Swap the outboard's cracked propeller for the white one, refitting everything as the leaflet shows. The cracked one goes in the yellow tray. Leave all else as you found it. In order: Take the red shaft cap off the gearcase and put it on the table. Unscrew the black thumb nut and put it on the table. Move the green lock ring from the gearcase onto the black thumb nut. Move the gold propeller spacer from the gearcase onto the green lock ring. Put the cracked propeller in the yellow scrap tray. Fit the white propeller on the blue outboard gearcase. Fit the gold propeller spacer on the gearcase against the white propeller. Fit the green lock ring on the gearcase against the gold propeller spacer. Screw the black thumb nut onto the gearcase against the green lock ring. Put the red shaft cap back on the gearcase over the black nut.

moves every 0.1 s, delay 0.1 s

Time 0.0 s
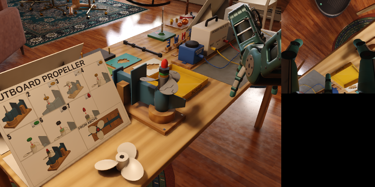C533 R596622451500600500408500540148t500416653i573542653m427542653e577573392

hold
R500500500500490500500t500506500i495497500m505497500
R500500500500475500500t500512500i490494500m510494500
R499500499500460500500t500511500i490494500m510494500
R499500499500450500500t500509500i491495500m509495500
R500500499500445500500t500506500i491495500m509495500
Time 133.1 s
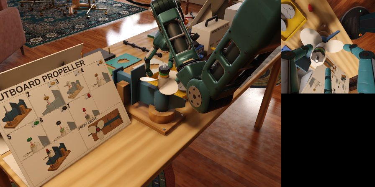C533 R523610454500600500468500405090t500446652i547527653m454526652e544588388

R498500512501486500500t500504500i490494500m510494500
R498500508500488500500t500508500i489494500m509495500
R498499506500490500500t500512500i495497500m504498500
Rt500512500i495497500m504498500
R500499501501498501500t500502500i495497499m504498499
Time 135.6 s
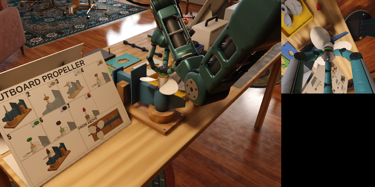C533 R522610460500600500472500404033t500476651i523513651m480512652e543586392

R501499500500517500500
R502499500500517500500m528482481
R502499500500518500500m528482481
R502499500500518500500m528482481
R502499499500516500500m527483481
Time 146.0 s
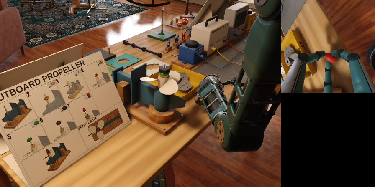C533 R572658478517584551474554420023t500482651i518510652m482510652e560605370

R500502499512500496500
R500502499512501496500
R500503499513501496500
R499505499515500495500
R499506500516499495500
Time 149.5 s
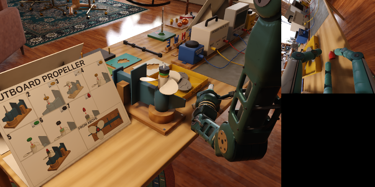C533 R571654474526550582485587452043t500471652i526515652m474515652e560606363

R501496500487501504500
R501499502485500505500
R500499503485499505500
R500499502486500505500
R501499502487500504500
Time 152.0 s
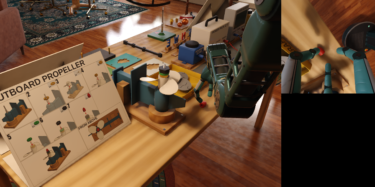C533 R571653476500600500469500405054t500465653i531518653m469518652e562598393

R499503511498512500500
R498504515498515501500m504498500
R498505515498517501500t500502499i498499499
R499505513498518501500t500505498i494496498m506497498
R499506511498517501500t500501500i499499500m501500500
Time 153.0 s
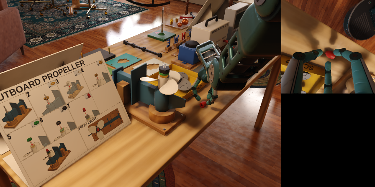C533 R570660485495600495433493426039t500473652i524514652m476514652e561587410

R499509500
R500504500
hold
hold
Rt500502500i498499500m502499500
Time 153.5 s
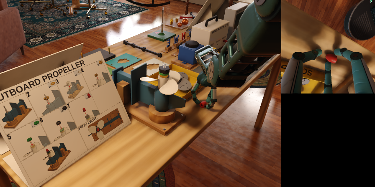C533 R570664485496600495433493426040t500472652i525514652m475514652e560586412

Rt500508500i493496500m507496500
Rt500504500i498499500m503499500
Rt500504499i494497498m505497498
Rt500504499i494496498m506497498
Rt500504499
Rt500503499
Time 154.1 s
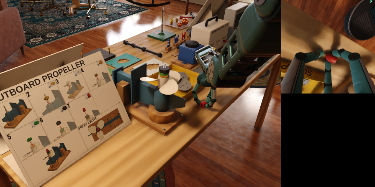C533 R570664485496600495433493426027t500478652i519511651m481511651e560586411

hold
hold
hold
Ri496498498
hold
hold
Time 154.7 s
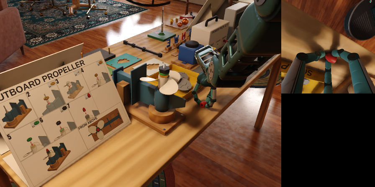C533 R570664485496600495433493426024t500481651i518510652m481511652e560586411

hold
hold
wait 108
R500496500501497499500
R500493499503493498500
R500491497507490495500
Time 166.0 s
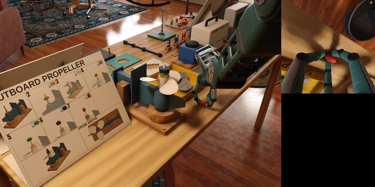C533 R570663485497600496435495424024t500481651i518510652m481511652e560587411

R501491495510490492500
R501494493512489491500
R501497493513489491500
R502499493513489492500
R503499494514488493500
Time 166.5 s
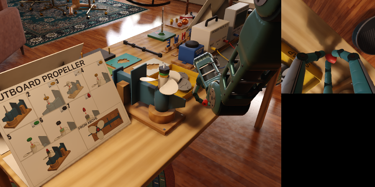C533 R571660483510598516452519415024t500481651i518510652m481511652e559597395

R502500494514488493500
R501500494515489493500
R500500496515491494500
R500500497515493495500
R500500498514496495500
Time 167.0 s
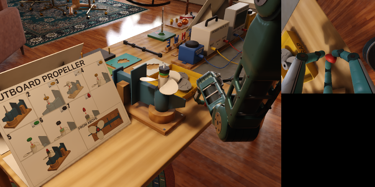C533 R572659481515589543472546416024t500481651i518510652m481511652e560603377

R499501497513498496500
R499501498512499497500
R500501498511500496500
R500501498511501496500
R499500498512500496500
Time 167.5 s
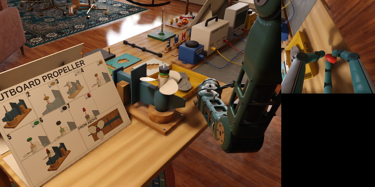C533 R572659480520576562478565427024t500481651i518510652m481511652e560605370

R499502498514500496500
R499504498517500495500
R499505499518500495500
R498505499519499494500
R497503499514499496500
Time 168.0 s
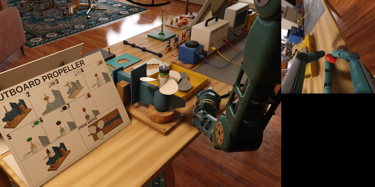C533 R572661479526554580484584449024t500481651i518510652m481511652e559605370

R497501499507499498500
hold
R501500500
hold
hold
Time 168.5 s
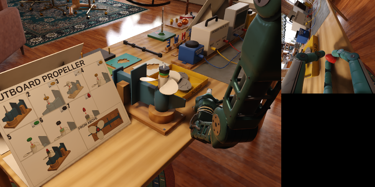C533 R571661479526545585487589457024t500481651i518510652m481511652e558604376

hold
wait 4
R500501500
R500503500
R500503499
R499503498
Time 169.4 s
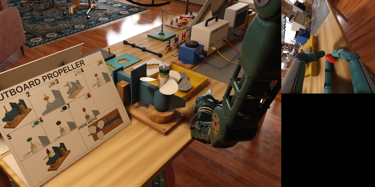C533 R571662479526545585487589457024t500481651i518510651m481511652e558603377

R499503497
R499503498
R500502499
hold
Rt500501500i497498499m503498499
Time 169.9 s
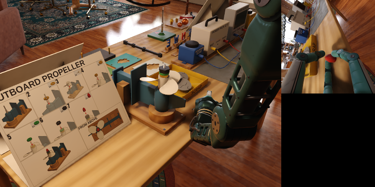C533 R571663478526545585487589457022t500481651i517510651m483510651e558603377

hold
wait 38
Rt500498500i498499499m502499499
R500500500t500494501i502501500m498501500
R500499500t500490502i506504501m494504501
R500496499t500493502i505503501m495503501
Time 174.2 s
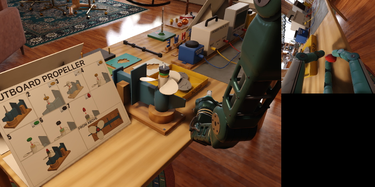C533 R571663478526545585487589457027t500479651i519511652m481511652e558603377

R499492499t500492501i508505501m492505501
R499488497t500497500i503502500m496502500
R499484496t500495500i504503500m496503500
R499484496498500501500t500498500i502501500
R500489499491500503500t500495500i505503500m496502500
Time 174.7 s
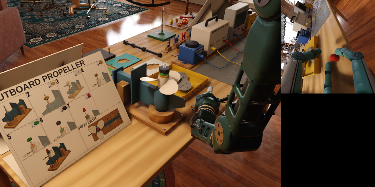C533 R571657477526546585487589456045t500469653i527515652m473516653e559605370

R501494501485501505500
R501496501483501505500
R500497501483500505500
R500497501485499505500
R500497502488499504500
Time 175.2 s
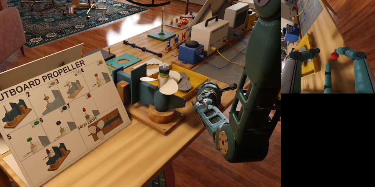C533 R571655477522568569480573435054t500465653i531518653m470517653e560606363

R500498501488500504500
R501498501487500504500
R501498502487500504500
R500499502486500504500
R500499502483500505500
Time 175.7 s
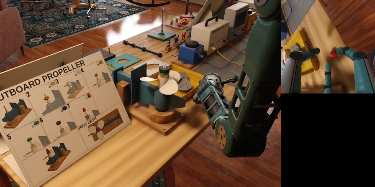C533 R571654477516583553475555420054t500465653i531518653m470517653e560605367

R500499502482500506500
R499498502482499506500
R500499502481499506500
R501499502481500505500
R500498503482500505500
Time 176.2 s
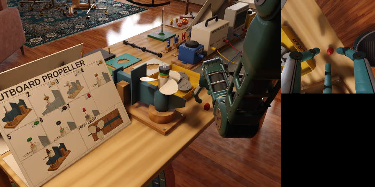C533 R571654477507597523472524407054t500465653i531518653m470517653e561603380

R500498503482500506500
R501498502485500505500
hold
hold
hold
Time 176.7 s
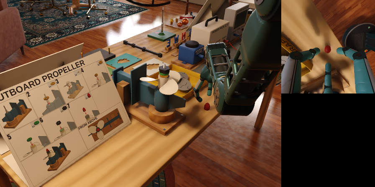C533 R571653478500600500471500404054t500465653i531518653m470517653e562597395

R500499500500500500500
R500500500
hold
hold
hold
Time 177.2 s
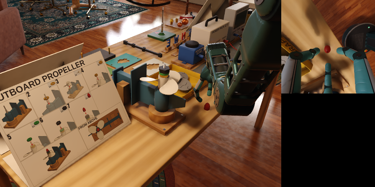C533 R571653477500600500471500404054t500465653i531518653m470517653e562597395

R500506501
R501513503
R501519503
R500520501t500503500i497499500m503498500
R500517500t500509500i493496500m508496500
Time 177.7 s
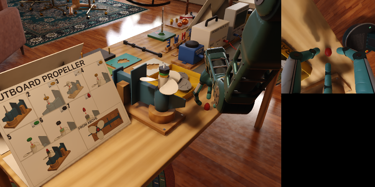C533 R571659478500600500471500404054t500465653i531518653m470517653e562596396

R500511500t500512500i490494500m511494500
R500505500t500512500i489494500m511494500
Rt500512500i489494500m511494500
R500501500t500508500i489494500m507496500
Rt500505500i495497500m505497500
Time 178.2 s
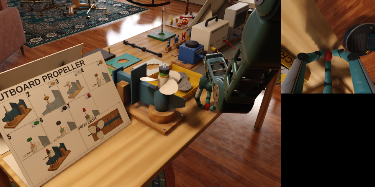C533 R571663478500600500471500404022t500482653i518510653m483510653e562596396

Rt500504498i495497497m506496497
Rt500512493i485491490m516491490
R500500500t500519489i477487484m524486483
R500496500t500520489i475485483m526485482
R500490500t500520489i475485483
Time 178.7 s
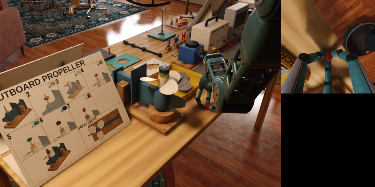C533 R571663478500600500471500404018t500484652i516509652m485509652e562596396

R500484499m526485482
R500478499
R498472499
R496466498500499501500
R492460496500497501500
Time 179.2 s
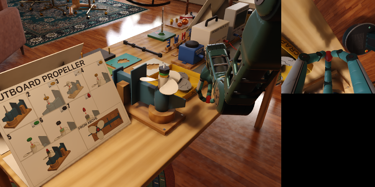C533 R571652478500600500471501404018t500484652i516509652m485509652e562597395

R489456493499496500500
R484452491499496500500
R480450491499496500500
R476451490499497500500
R471453489499498500500
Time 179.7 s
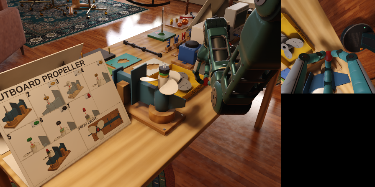C533 R563628474500600501478501403018t500484652i516509652m485509652e560597395

R467456488
R465458487
R462462487499501500500
R458466488
R455473488499501500500
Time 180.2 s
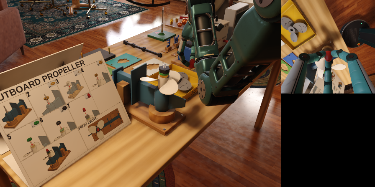C533 R545606467500600500478500402018t500484652i516509652m485509652e552593401

R455479489
R459489490500501500500
R467498491
R476503494
R485504496499500501500
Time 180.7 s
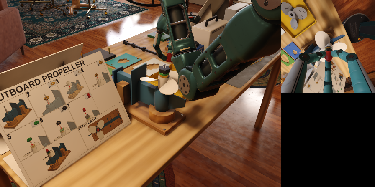C533 R525599461501600501477501403018t500484652i516509652m485509652e540590403

R493503499
R498502500
hold
hold
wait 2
R501501500
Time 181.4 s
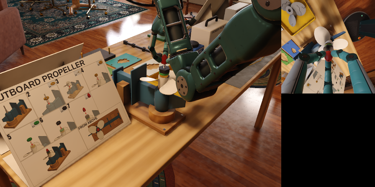C533 R522600460500600500477500403018t500484652i516509652m485509652e538590402

R502503499
R501503499
R500503500
R500502500
R500503500500500499500
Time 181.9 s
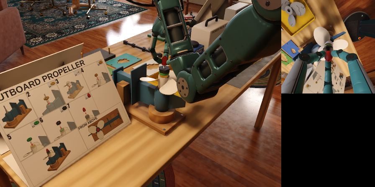C533 R522602460500600500477500403018t500484652i516509652m485509652e539590401

hold
R500503500
R500503500
R500504499
R500504500
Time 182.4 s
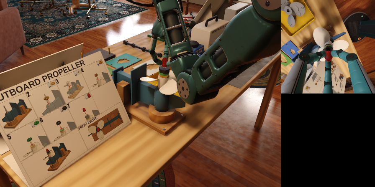C533 R522603460501600500477500403018t500484652i516509652m485509652e539591400

R500505500
R500506500
R500507500
R501510500
R501510500
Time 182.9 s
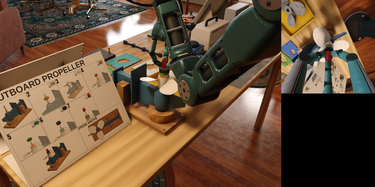C533 R522604460500600501477501403017t500484652i516509652m485508652e539591399

R500501501500500500500
hold
hold
hold
hold
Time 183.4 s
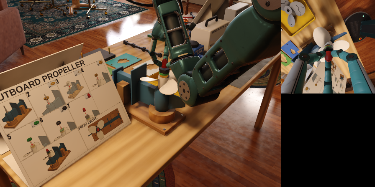C533 R522604460500600501477501403017t500484652i516509652m485508652e539592399

hold
R500502500499500500500t500516492i479488488m521488487
Rt500506497i491495496m509495496
Rt500499500i501500500m499500500
R500501500t500499500
R501496500t500499500i501501500m499501500
R501489500t500498500i502501500m499501500
